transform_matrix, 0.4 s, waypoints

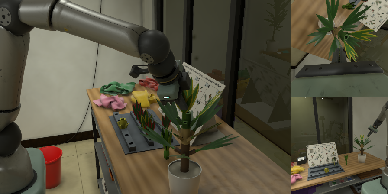R 553 -190 368, 49 30 -82, 44 72 53, 2. Base. Camera 230 -918 703, 26 89 -37, 96 -29 -2
matrix: -0.752 0.443 0.488 0.553 0.621 0.724 0.300 -0.190 -0.220 0.529 -0.820 0.368; gripper: 0.002
base: 0.000 0.000 0.000

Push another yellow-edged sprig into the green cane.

matrix: -0.752 0.442 0.488 0.555 0.620 0.726 0.298 -0.186 -0.222 0.527 -0.820 0.359; gripper: 0.000
